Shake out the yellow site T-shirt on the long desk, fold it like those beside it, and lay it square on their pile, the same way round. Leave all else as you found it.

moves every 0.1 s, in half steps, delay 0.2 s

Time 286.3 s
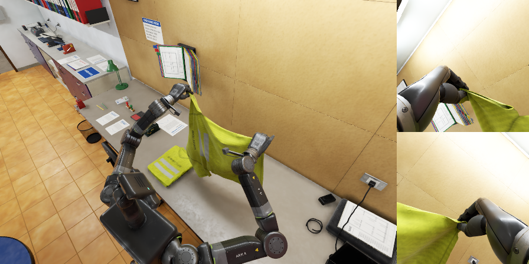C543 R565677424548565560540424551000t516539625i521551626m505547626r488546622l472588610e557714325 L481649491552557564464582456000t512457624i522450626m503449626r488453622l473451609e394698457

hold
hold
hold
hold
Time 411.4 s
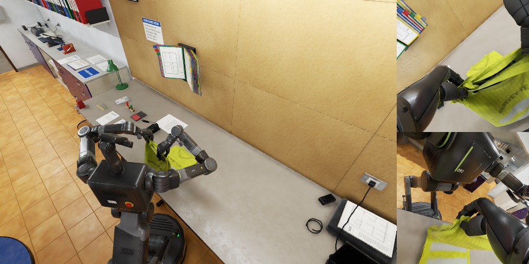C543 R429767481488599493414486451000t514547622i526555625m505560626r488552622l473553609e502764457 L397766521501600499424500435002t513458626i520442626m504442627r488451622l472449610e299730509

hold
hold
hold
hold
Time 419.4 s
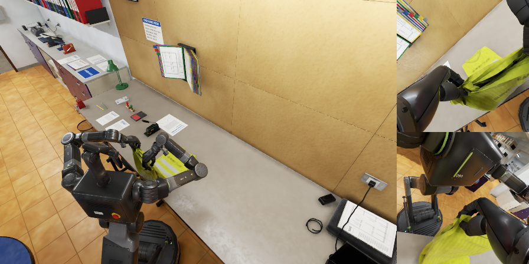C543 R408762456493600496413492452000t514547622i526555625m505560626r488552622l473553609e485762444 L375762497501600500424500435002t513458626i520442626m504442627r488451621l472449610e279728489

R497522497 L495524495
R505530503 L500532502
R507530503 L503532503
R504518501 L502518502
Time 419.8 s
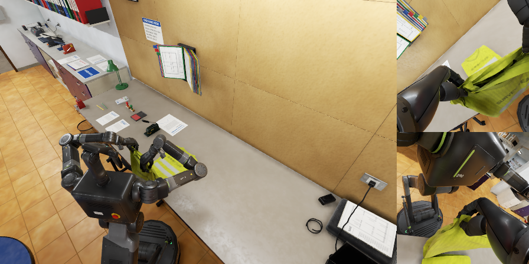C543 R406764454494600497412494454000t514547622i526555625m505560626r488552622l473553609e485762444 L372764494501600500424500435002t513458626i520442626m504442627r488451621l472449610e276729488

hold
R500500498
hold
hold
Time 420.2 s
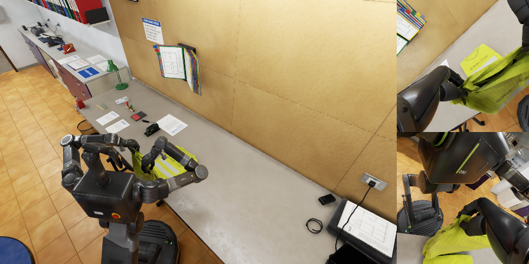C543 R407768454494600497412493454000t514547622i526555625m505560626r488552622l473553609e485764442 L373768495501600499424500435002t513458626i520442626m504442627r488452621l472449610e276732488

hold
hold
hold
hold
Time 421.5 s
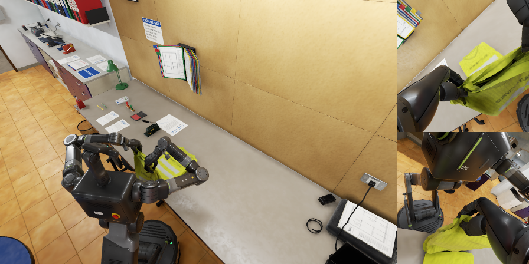C543 R410772458492600496413491452000t514547622i526555625m505560626r488552622l473553609e486766439 L377772498498600497424497435002t513458626i520442626m504442627r488452621l472449610e280733490

L502502502
R500498498
hold
hold
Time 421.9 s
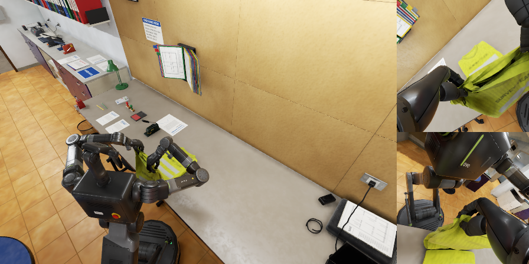C543 R412775460491600495413490451000t514547622i526555625m505560626r488552622l473553609e487768437 L378774500497600496424495435002t513458626i520442626m504442627r488452621l472449610e283734491

hold
B505497500
B516490500
B530481500
B540475501
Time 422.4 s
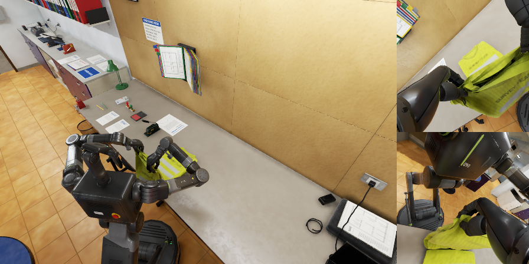C543 R412775460492600495413490451000t514547622i526555625m505560626r488552622l473553609e487768438 L378774500497600497424496435002t513458626i520442626m504442627r488452621l472449610e283734492

B543473501
B539474500
B530480500
R492494490502500500500m500484493 B516490500
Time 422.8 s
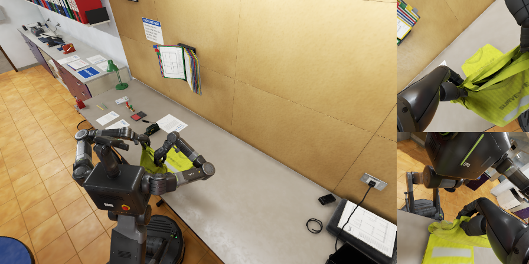C543 R425775474491600495413490451000t514547622i526555625m505560626r488552622l473553609e499768451 L390774514497600496424495435002t513458626i520442626m504442627r488452621l472449610e295734505

hold
Rr500499499
R495496495
hold
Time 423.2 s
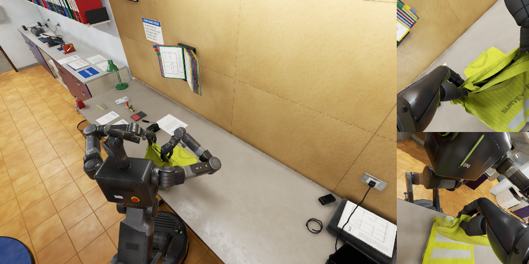C543 R432775482491599495413490451000t514547622i526555625m503560627r488552622l473553609e506768459 L397774521497600496424495435002t513458626i520442626m504442627r488452621l472449610e301734512

Rr500499500
hold
hold
hold
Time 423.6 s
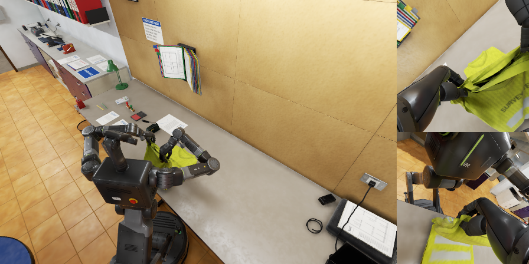C543 R430775481491600496413490451000t513547622i526555625m503560627r487552622l473553609e505768458 L396774520497600497424495435002t513458626i520442626m504442627r488452621l472449610e301734512

hold
hold
hold
hold
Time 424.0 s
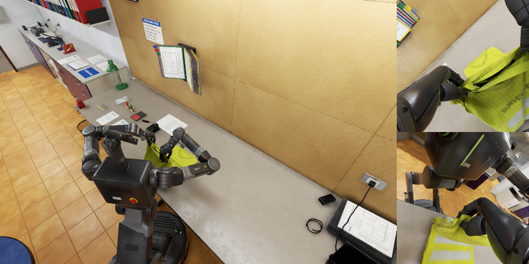C543 R431775481491600495413490451000t513547622i526555625m503560627r487551622l473553609e506768459 L397774521497600496424495435002t513458626i520442626m504442627r488452621l472449610e301734512

hold
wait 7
R505504505 L505504503
R511512512 L510510510
R519520522 L518518517498498502500
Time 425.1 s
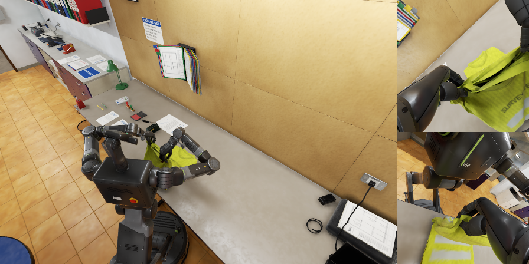C543 R431775481491600495413490451000t513547622i526555625m503560627r487551622l473553609e505768459 L397774521497600496424495435002t513458626i520442626m504442627r488452621l472449610e301734512

R523524530500498500500 L523522521497498503500
R526524533 L526526525
R525524531 L526528527498500502500
R526524527 L524528527498498502500
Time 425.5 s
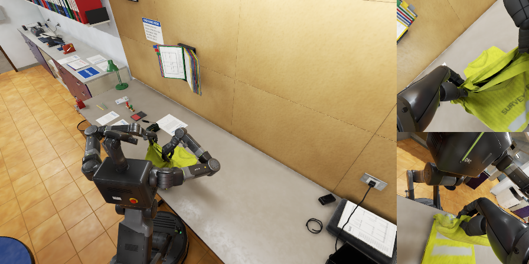C543 R434778485491599495414490451000t513547622i526555625m503560627r487551622l473553609e506769457 L400777524496600495425494434002t513458626i520442626m504442627r488452621l472449610e305736514

R526526525 L524528523498498502500
R524526523502498500500 L524530523498498502500
R522526524 L524530523497498503500
R522528524e504494499 L522528526
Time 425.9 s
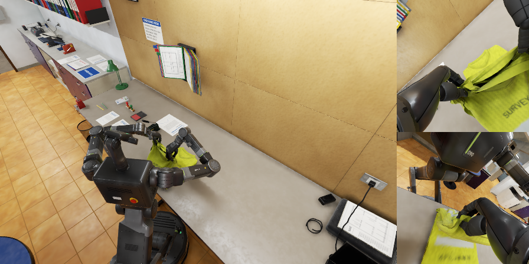C543 R440784491491599495414489450000t513547622i526555625m503560627r487551622l473553609e506770456 L405783530494600494426491434002t513458626i520442626m504442627r488452621l472449610e311739515

R522530526500498498500e508486498 L520528524498498502500
R524530525e506488499 L521530522498498502500
R524530525502498500500e500498500 L521530522498498502500
R524532525502498500500 L519532522498498502500
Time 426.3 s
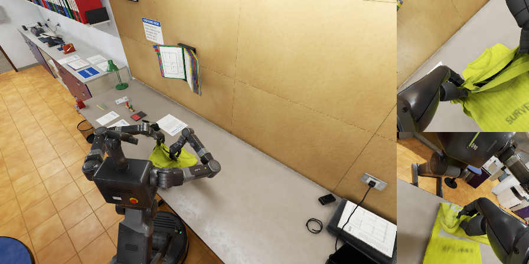C543 R444789496491599495414490449000t513547622i526555625m503560627r487551622l473553609e506770455 L409789534492599492426489433002t513458626i520442626m504442627r488452621l472449610e317742517

R524532525 L518532525497496503500
R522532526502498500500 L520532524
R522532526502498500500 L519532522498498502500
R519528520 L516528517498498502500
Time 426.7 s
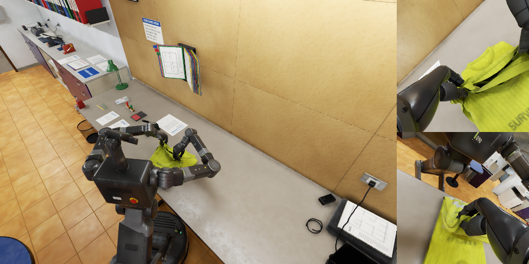C543 R450797502491599495415490448000t513547622i526555625m503560627r487551622l473553609e506770456 L414796539490599489428485432002t513458626i520442626m504442627r488452621l472449610e323745517

R516520515500498498500 L511524512
R508510507 L505514505
hold
R498498498502500500500
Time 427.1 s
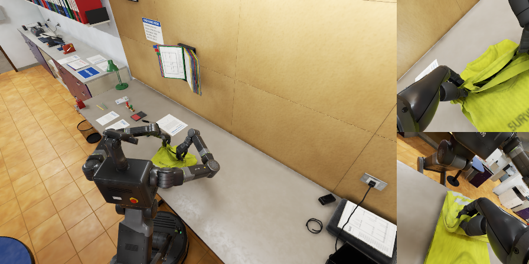C543 R454803506491599495416490447000t513547622i526555625m503560627r487551622l473553609e505772457 L418802543488599487429483432002t513458626i520442626m504442627r488452621l472449610e328748517

hold
hold
hold
hold
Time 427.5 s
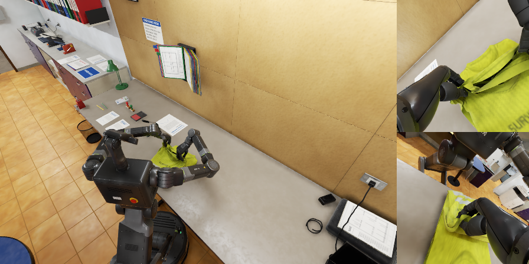C543 R454803507491600495416490447000t513547622i526555625m503560627r487551622l473553609e505772457 L418803543489599488429483432002t513458626i520442626m504442627r488452621l472449610e329748517

R498496500
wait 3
R498498500 L498498500
R503504505500502500500 L503502505
R508512510502504498500 L511510512498500500500
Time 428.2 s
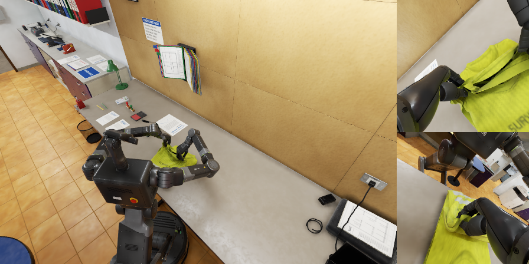C543 R454803507491600495416490447000t513547622i526555625m503560627r487551622l473553609e504772457 L418803543489599488429483432002t513458626i520442626m504442627r488452621l472449610e329748517

R516520515502508498500 L516518519498500502500e531502499
R518524518502510498500 L521522522498500502500
R523524521502512498500 L522522524
R524524523502512498500 L520524524498500500500
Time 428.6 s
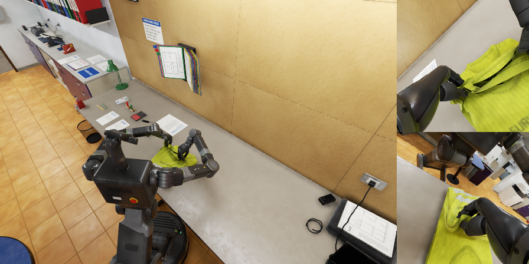C543 R457806510492600496414491450000t513547622i526555625m503560627r487551622l473553609e504772457 L421806546488598487429482432002t513458626i520442626m504442627r488452621l472449610e332749517

R524524523503510497500 L520524526498500502500
R522524524503510497500 L520524526
R524522523502508498500 L523526521500498500500
R524522525500506498500 L521526520500496500500
